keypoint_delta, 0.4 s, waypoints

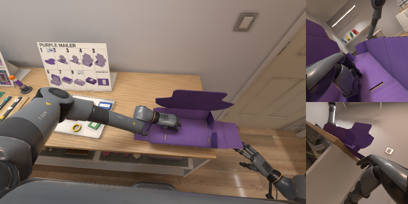R 475 756 188, -40 71 58, -41 -70 58, 96, tips 17 -13 122, 29 107 123, 6 107 125, -18 107 121. L 126 671 305, 48 88 -3, -88 48 5, 0, tips 23 -44 81, 24 -50 125, 6 -44 75, -13 -40 67. Base. Camera 1504, 0 81 59, 100 0 0

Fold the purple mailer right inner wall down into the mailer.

R502487500497498502501504497t500500500i500500500m500500500r500500500 L499505499499501501499502501t500500500i500500499m500500500r500500500 B500500500
